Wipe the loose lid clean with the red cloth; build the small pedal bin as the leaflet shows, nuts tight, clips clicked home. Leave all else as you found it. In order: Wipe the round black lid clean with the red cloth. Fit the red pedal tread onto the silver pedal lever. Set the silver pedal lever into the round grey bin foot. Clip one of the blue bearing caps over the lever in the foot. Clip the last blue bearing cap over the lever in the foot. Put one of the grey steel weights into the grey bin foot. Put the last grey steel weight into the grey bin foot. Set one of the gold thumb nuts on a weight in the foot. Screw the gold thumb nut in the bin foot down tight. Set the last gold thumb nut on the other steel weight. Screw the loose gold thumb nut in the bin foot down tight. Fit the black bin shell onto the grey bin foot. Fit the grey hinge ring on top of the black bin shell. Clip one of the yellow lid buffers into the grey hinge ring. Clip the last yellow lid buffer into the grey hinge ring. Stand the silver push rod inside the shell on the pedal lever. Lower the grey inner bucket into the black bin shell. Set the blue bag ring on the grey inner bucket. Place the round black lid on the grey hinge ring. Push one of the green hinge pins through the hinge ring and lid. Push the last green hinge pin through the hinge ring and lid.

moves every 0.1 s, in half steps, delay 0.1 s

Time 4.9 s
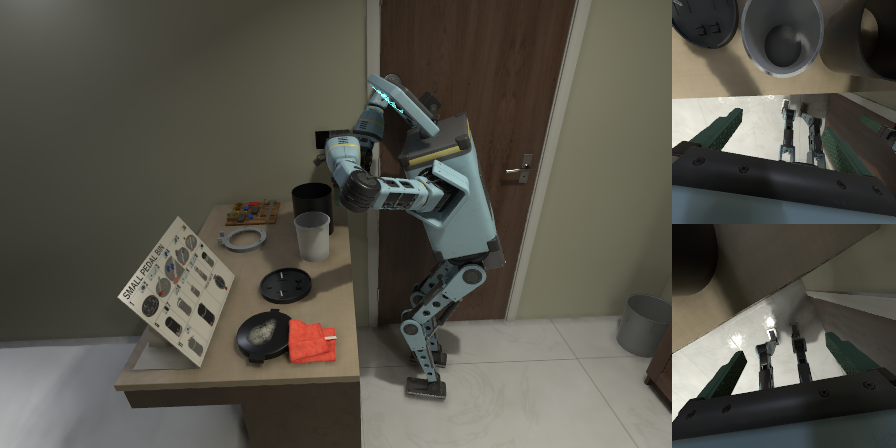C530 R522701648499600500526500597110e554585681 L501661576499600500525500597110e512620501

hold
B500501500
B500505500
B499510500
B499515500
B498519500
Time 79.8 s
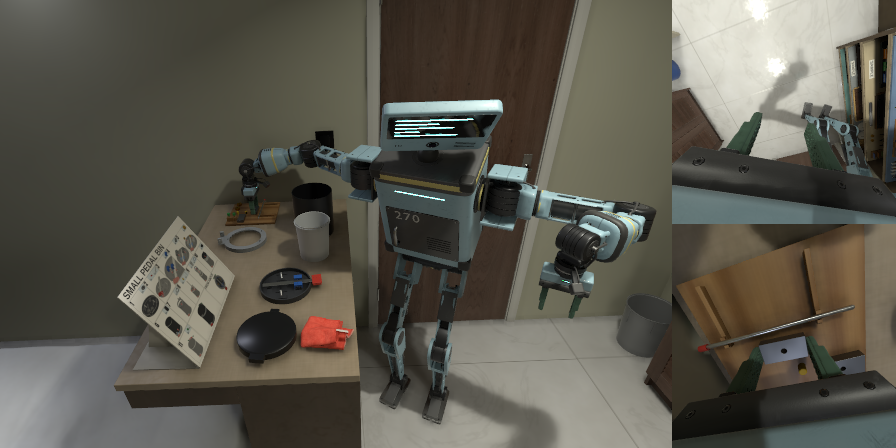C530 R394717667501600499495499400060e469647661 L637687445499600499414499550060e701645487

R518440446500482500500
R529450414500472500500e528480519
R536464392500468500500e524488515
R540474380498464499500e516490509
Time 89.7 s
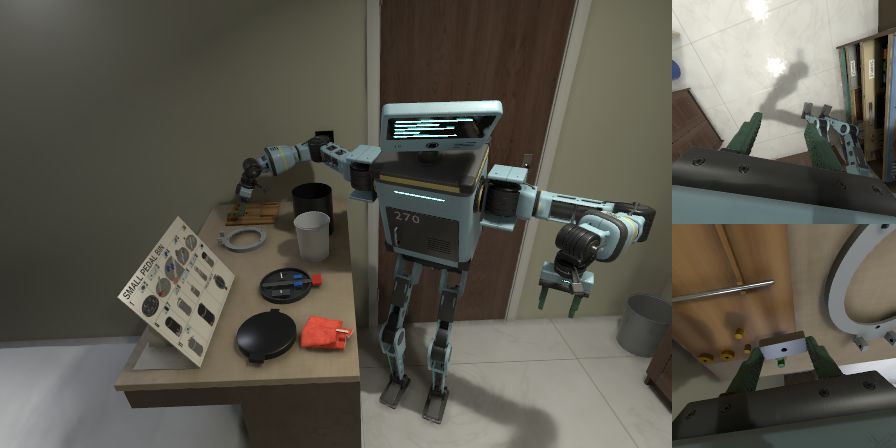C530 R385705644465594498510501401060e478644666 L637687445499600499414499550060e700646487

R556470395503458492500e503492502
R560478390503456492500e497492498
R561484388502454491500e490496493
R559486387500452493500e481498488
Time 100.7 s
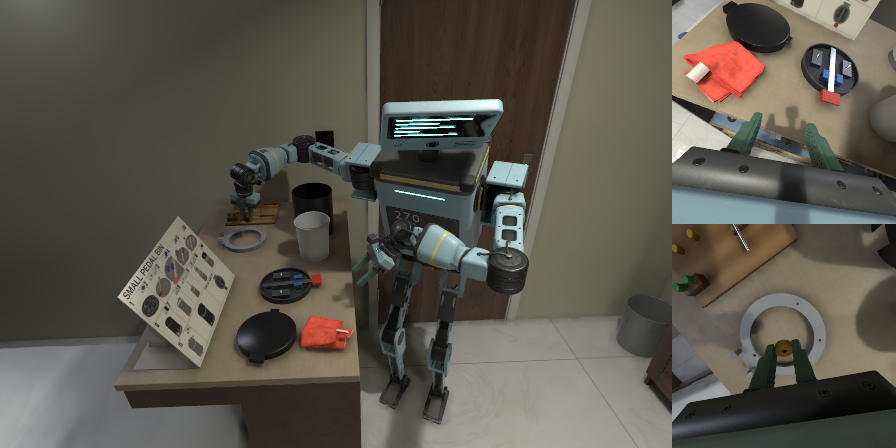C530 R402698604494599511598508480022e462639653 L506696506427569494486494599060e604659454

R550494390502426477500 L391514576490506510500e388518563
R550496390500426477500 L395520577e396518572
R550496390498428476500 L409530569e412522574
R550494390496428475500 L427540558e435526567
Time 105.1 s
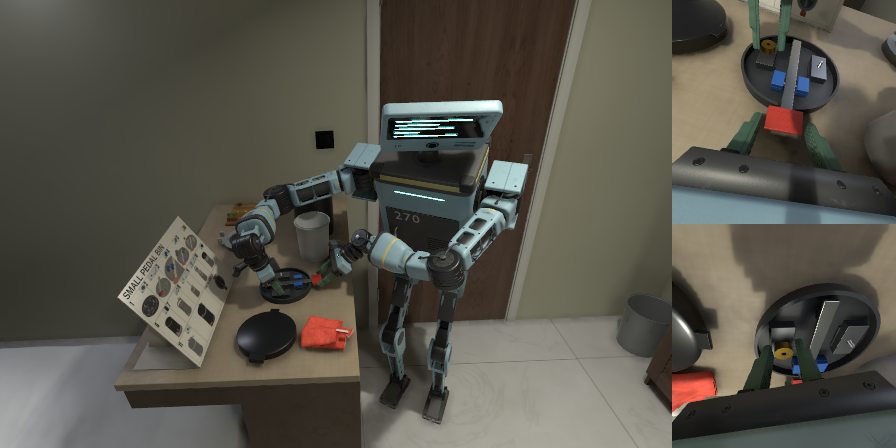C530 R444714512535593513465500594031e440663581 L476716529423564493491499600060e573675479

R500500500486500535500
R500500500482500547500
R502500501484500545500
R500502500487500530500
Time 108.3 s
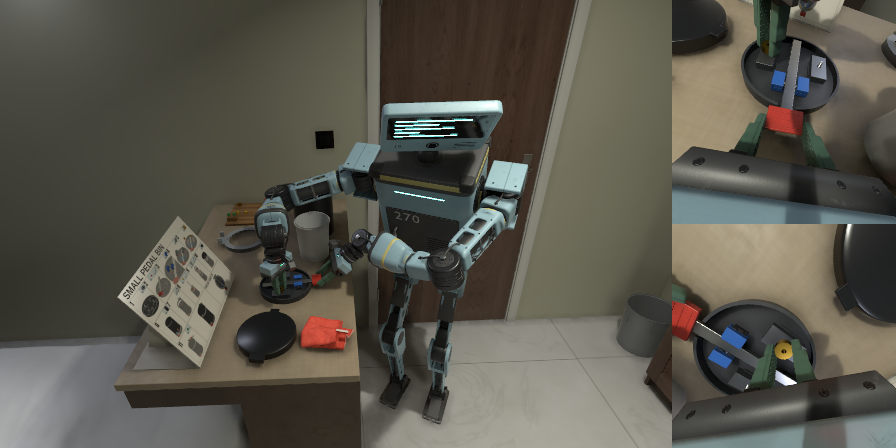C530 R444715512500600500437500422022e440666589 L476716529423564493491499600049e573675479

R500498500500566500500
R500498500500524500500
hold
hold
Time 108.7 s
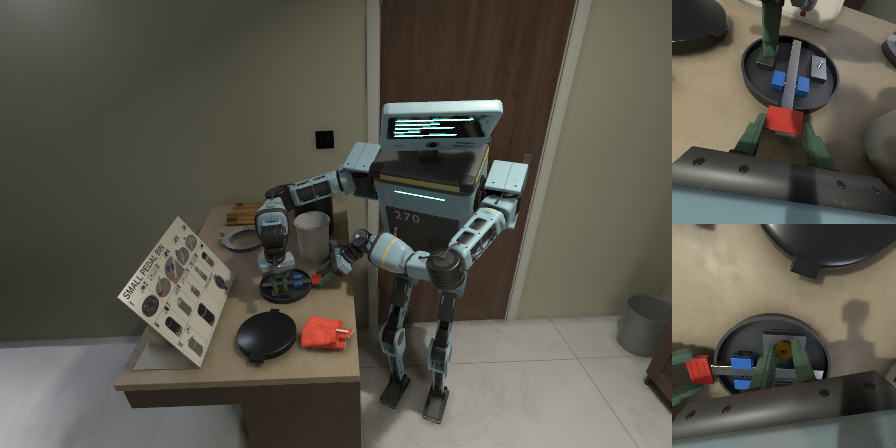C530 R444715512500600500407500463022e440667589 L476716529423563493491499600049e573674479

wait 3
R501496498
hold
hold
R501496498500494500510
R501496498500482500509
R502500501502442501500
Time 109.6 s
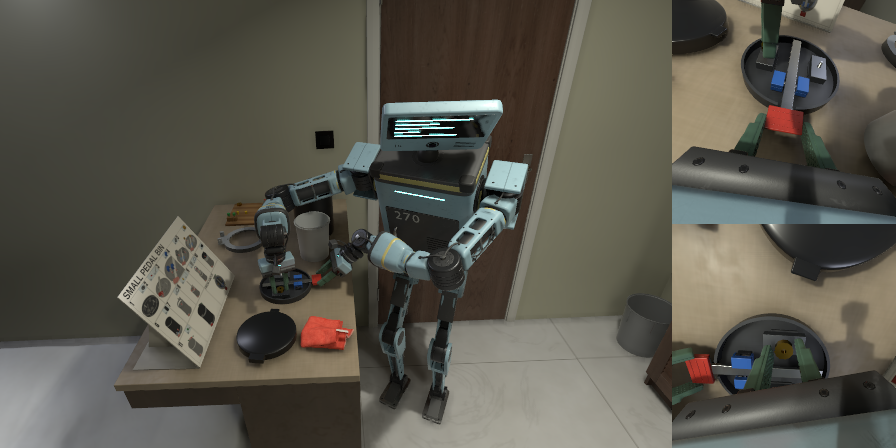C530 R444714512500600500408500460032e440667589 L476716529423564493490499600049e573674479

R500504503502404501500
R499502502500386500500
R500500500501382498500
R500500500501382498500
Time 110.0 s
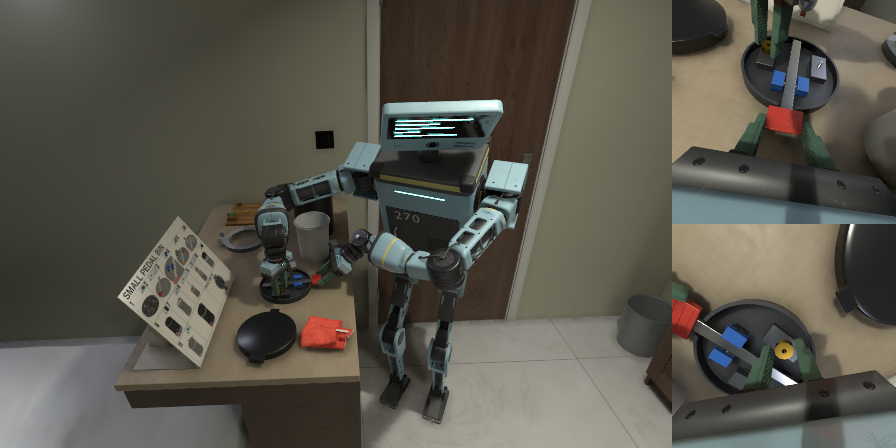C530 R444714512500600500457500410031e440666589 L476716529423563493490499600049e573674479

R500500500500382500500e496488502
R500500500500382500500
R500500500500380500500
R500500500500380500500
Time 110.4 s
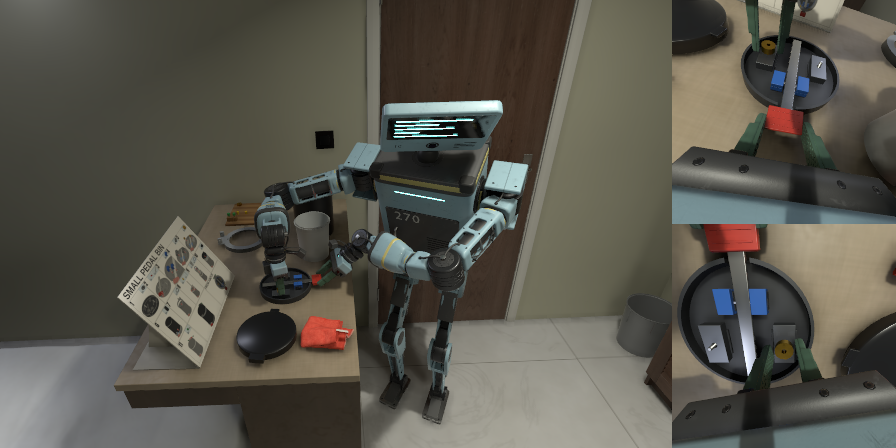C530 R444714512499600501543501410031e439664589 L476716529423563493490499600049e573675479

R500500500500382500500
R500500500501382498500
R500500500501382498500
R500500500500382500500e497488500
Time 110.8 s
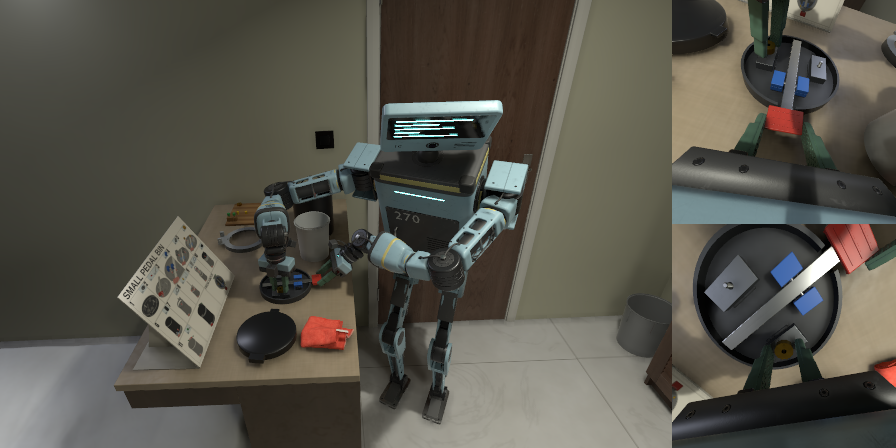C530 R444714512500600501597500477031e439663589 L476716529423564493491499600049e573675479

R500500500500382500500
R500500500500382500500
R500500500501382498500
R500500500501382498500
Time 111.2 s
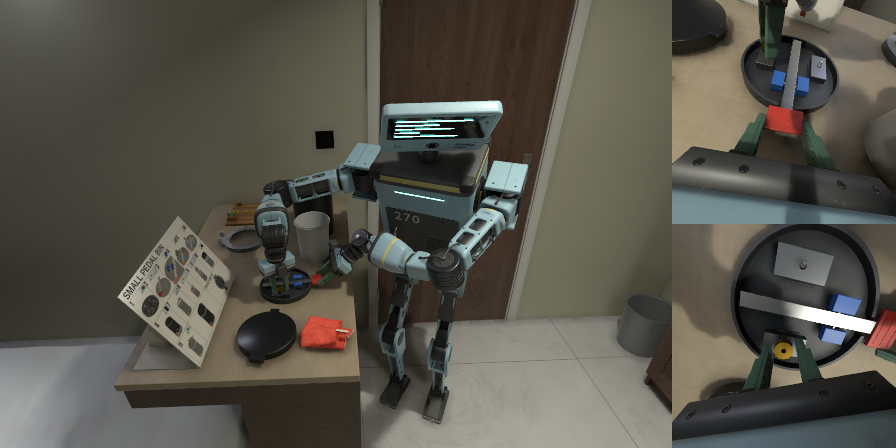C530 R444714512499600500579500561031e439662589 L476716529423563493491499600049e573675479

R500500500500382500500
R500500500500382500500
R500500500500382500500
R500500500501382498500e499490502
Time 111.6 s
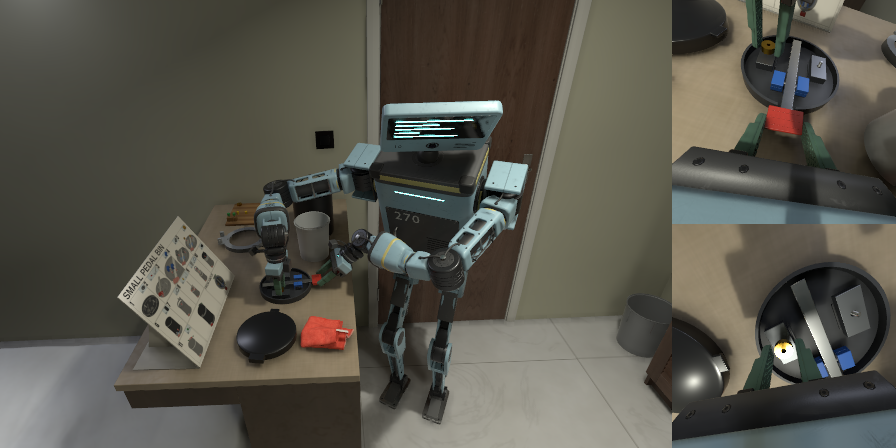C530 R444714512499600500503500600031e439661589 L476716529423564493491499600049e573675479

R500500500501380498500
R500498500500380500500
R500500500500382500500
R499500502500382500500
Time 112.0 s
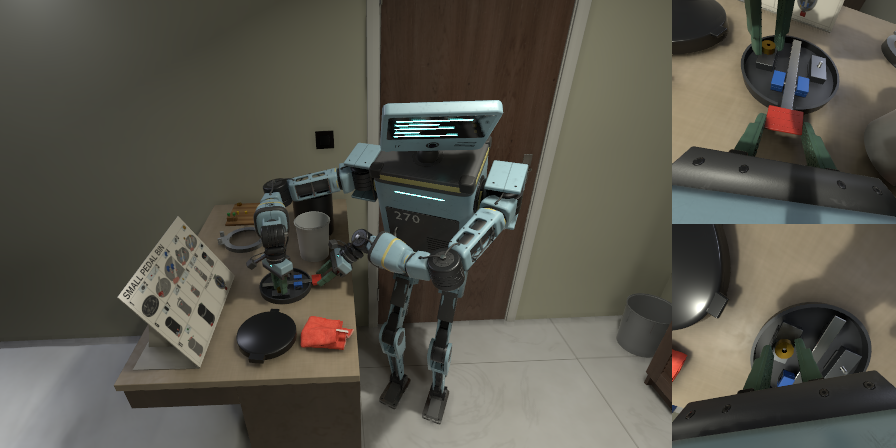C530 R444714512500600500424500565031e439660589 L476716529423563493491499600049e573675479

R500500500500390500500
R500500500500432500500
R500500500500476500500
R500500500
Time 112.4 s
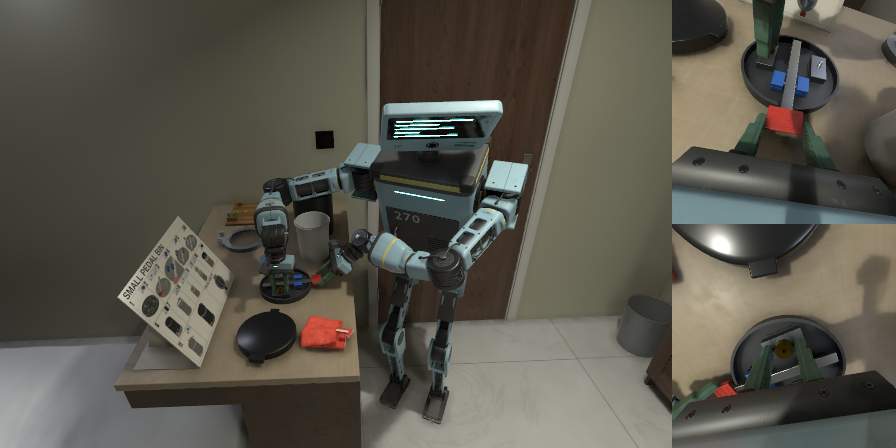C530 R444714512500600500400500507031e439660589 L476716529423563493491499600049e573675479

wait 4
R500502500
hold
hold
hold
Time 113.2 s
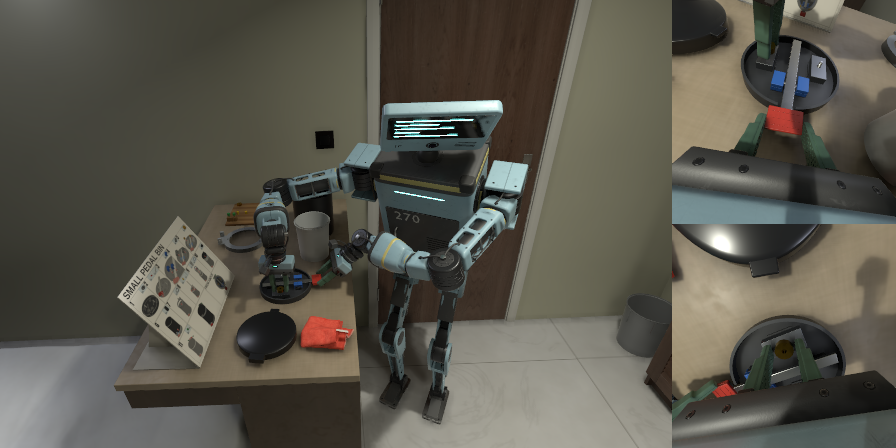C530 R444715512500600500400500507031e439660589 L476716529423563493491499600049e573675479

R500500500500506500469
R500500500500518500500
R500500500500556500500
R500500500500596500500e500496497
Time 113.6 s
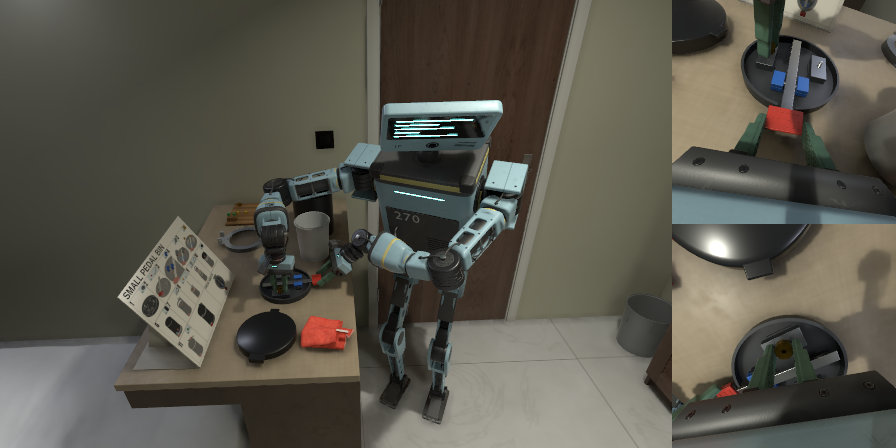C530 R444715512500600500402500518023e439660589 L476716529423563493491499600049e573675479

R500500500500614500500
R500500500500618500500
R500500500500618500500
R500500500500618500500
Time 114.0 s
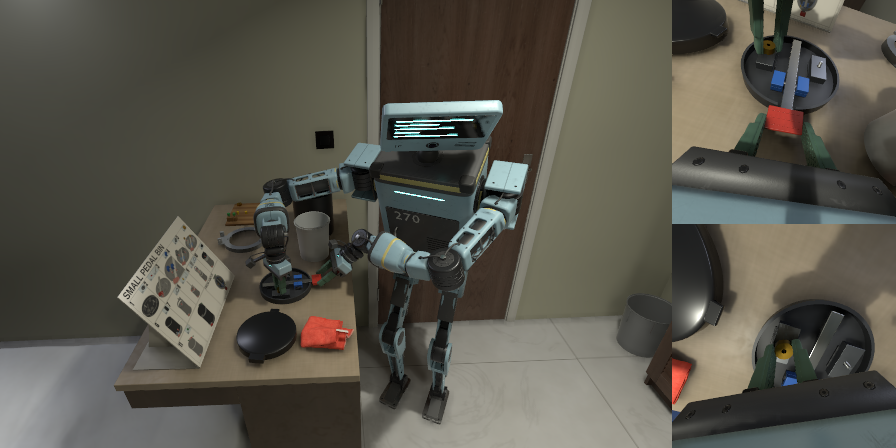C530 R444715512500600500449500586023e439660589 L476716529423563493491499600049e573675479

R500500500500620500500
R500500500499620502500
R500498500499618502500e500500500
R500498500500618500500
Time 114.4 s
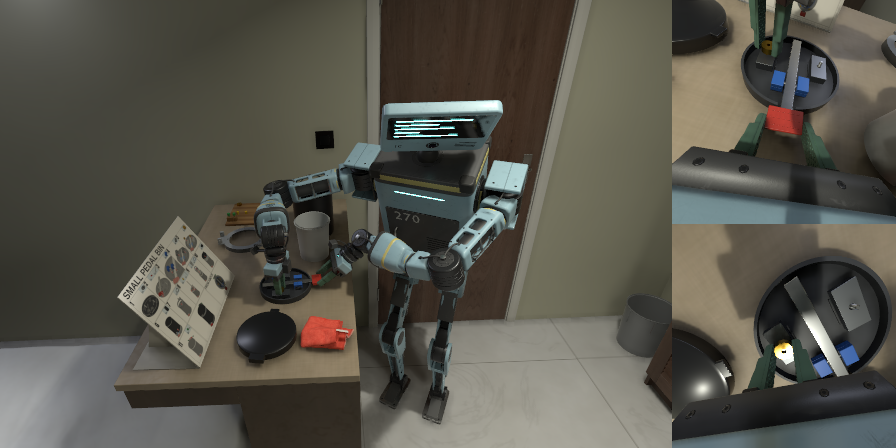C530 R444715512500600500535500594023e439662589 L476716529423563493491499600049e573675479

R500498500500618500500
R500498500499618502500
R500498500499618502500
R500498500500618500500
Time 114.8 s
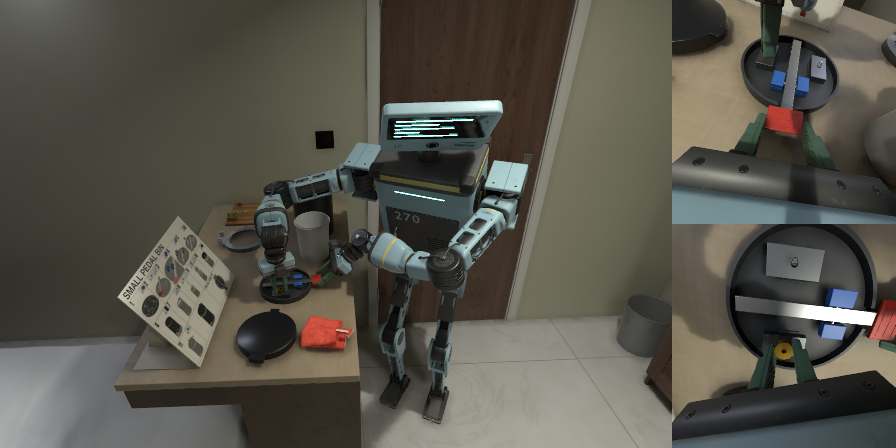C530 R444715512500600500595500532023e439662589 L476716529423564493491499600049e573675479

R500498500499618502500e500498500
R500498500499620502500
R500498500500620500500
R502498501502618501500
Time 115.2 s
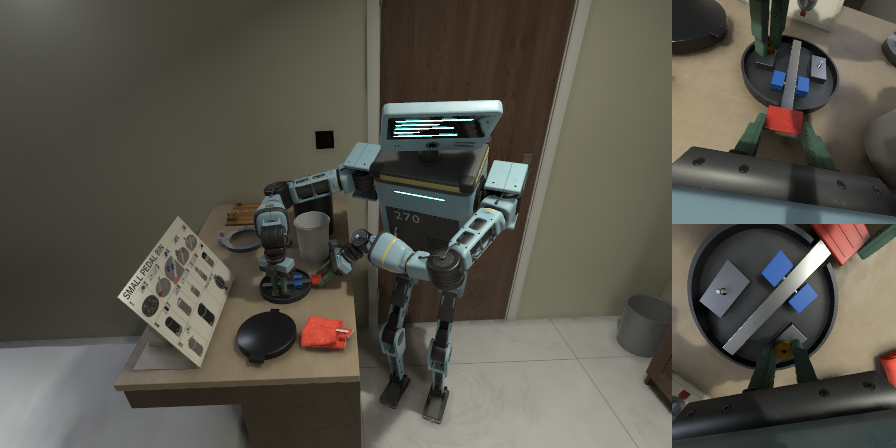C530 R444715512500600500584500447023e439663589 L476716529423564493491499600049e573675479

R502498501500618500500
R502498501500618500500
R500498500502618501500
R500498500500618500500e500500497
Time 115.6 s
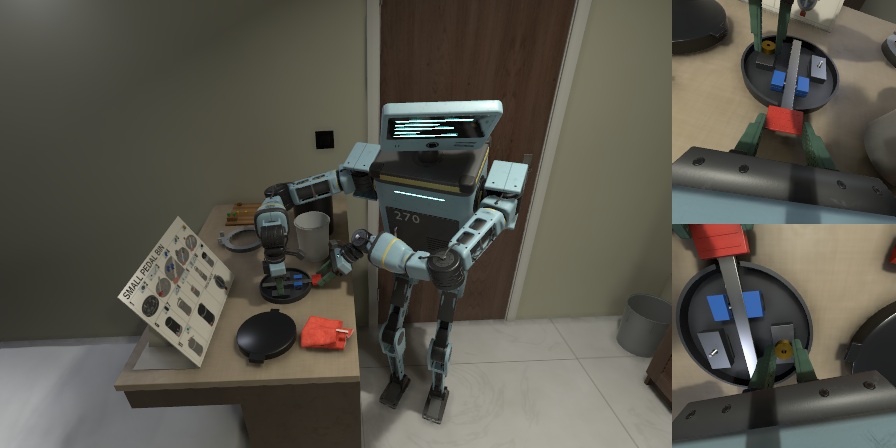C530 R444715512500600500512500401023e440665589 L476716529423564493491499600049e573675479

R500498500500618500500
R500498500502618501500
R500498500500620500500
R500498500500612500500
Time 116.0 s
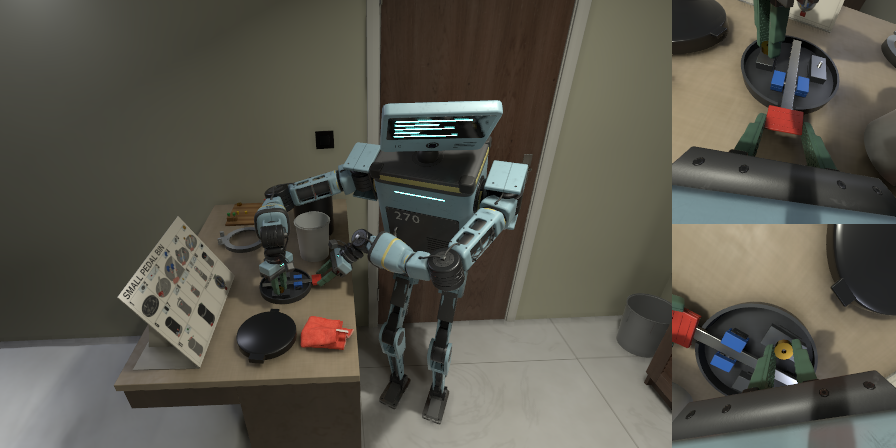C530 R444715512500600500430500428023e440666589 L476716529423564493491499600049e573675479

R501498498500568500500
R501498498500524500500
hold
hold
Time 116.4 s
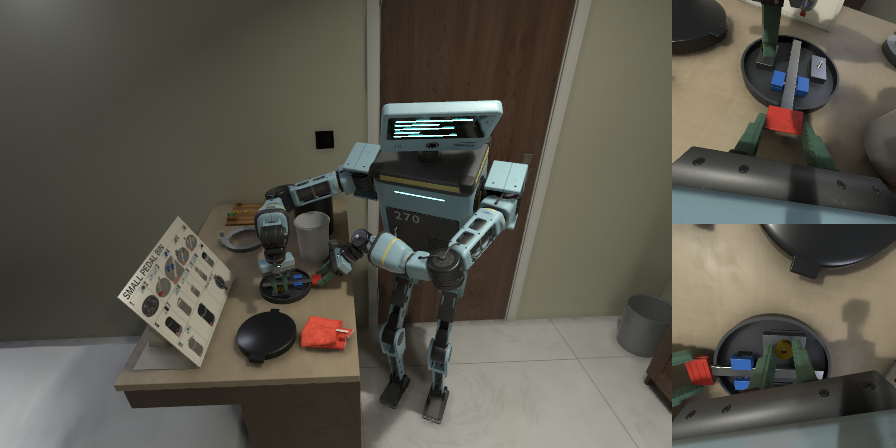C530 R444715512500600500407500463023e440667589 L476716529423564493490499600049e573675479

R500498500500494500510
R500498500500480500508
R500498500500442500500
R500502500500404500500
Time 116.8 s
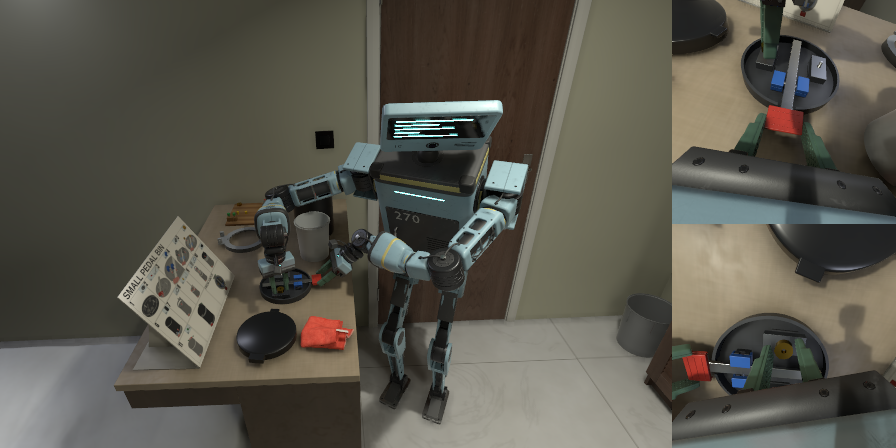C530 R444715512500600500412500452031e440667589 L476716529423564493491499600049e573675479

R500502500500386500500e497488500
R500500500500382500500
R500500500500382500500
R502502501500382500500
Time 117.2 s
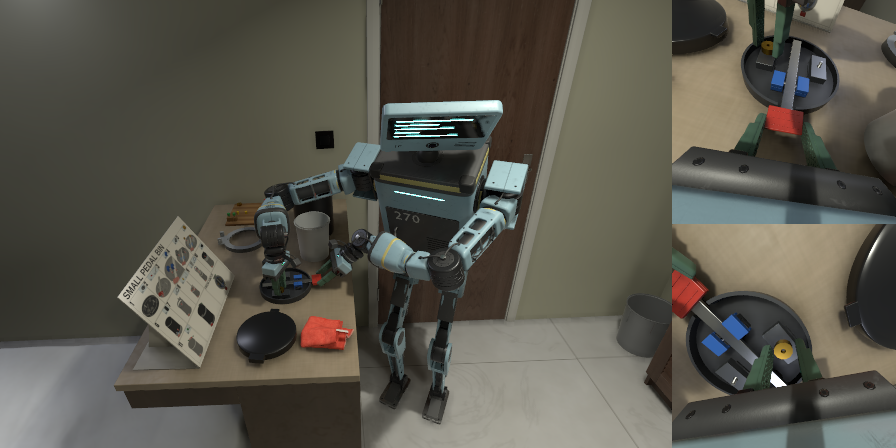C530 R444715512500600500478500403031e440665589 L476716529423564493491499600049e573675479

R500500500500380500500
R500498500500380500500
R500500500500382500500
R500500500500382500500
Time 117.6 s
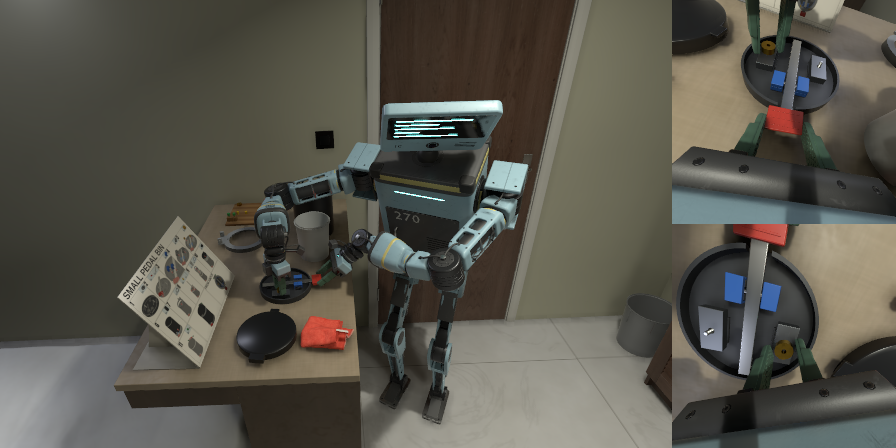C530 R444715512500600500562500422031e439664589 L476716529423563493491499600049e573675479

R500500500500382500500e498488499
R500500500500382500500
R500500500500382500500
R500502500500382500500
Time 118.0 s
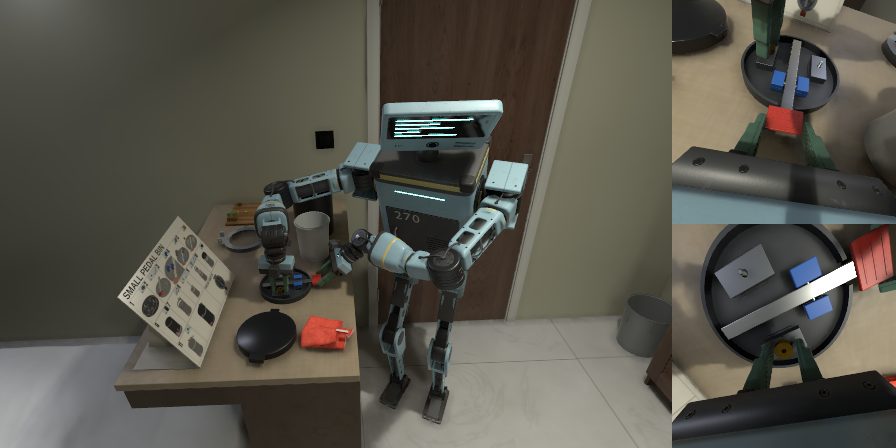C530 R444715512500600500600500499031e439662589 L476716529423564493491499600049e573674479

R500500500500382500500
R500500500500382500500
R500500500500382500500
R500498500503382500500
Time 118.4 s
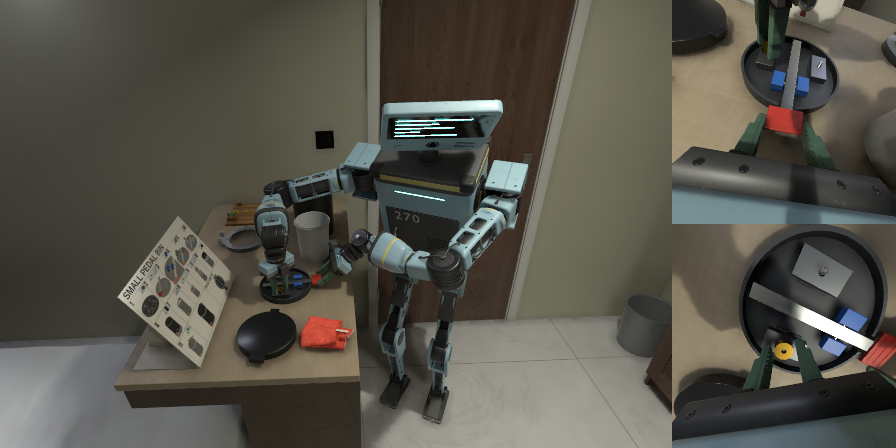C530 R444715512500600500564500577031e439662589 L476716529423563493491499600049e573675479

R500498500503380500500e498490496
R500500500500380500500
R500500500500382500500
R500500500500382500500
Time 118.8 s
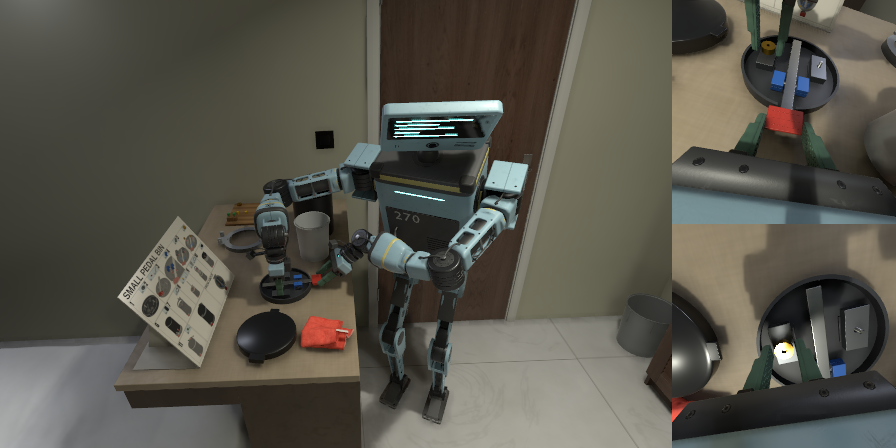C530 R444715512499600500480500598031e439661589 L476716529423563493491499600049e573675479

R500500500501382498500
R499500502501382498500
R500500500500382500500
R500500500500390500500e498490499
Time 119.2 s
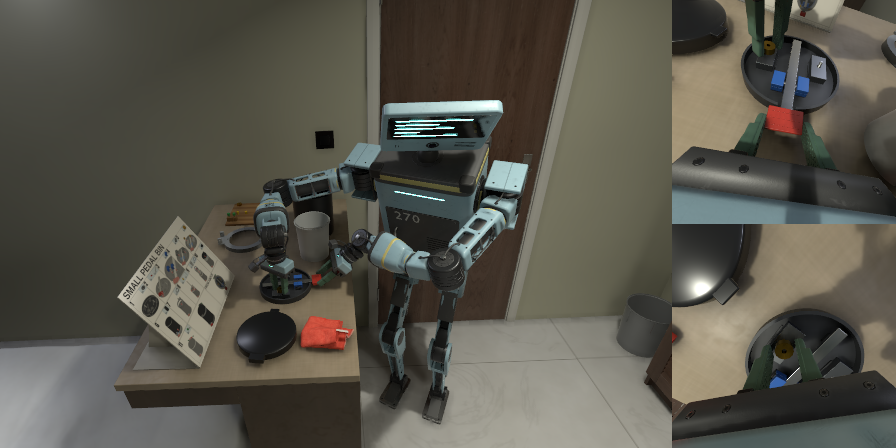C530 R444715512500600500411500546031e439660589 L476716529423563493491499600049e573675479

R500500500500430500500
hold
hold
hold
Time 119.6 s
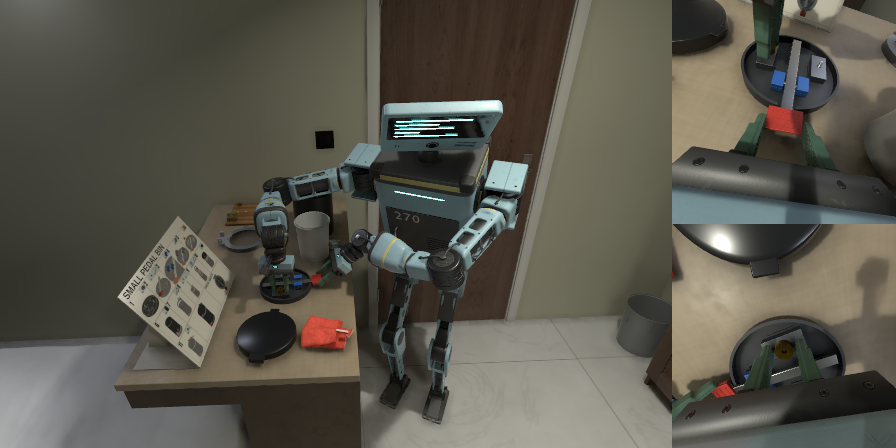C530 R444715512500600500400500506031e439659589 L476716529423563493491499600049e573675479

R500500500500506500469
R500500500500518500500
R500500500500558500500
R500500500500596500500
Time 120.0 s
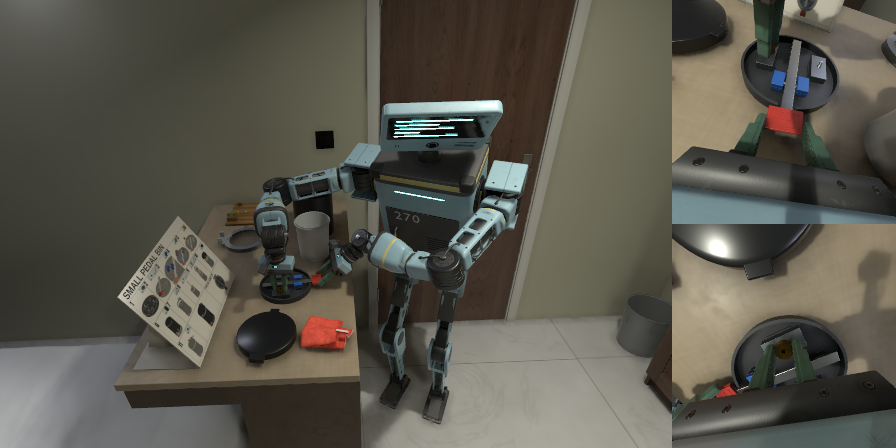C530 R444715512500600500402500518023e439659589 L476716529423564493491499600049e573675479

R500500500500614500500
R500500500500618500500
R500500500500620500500
R500500500500620500500e500500500
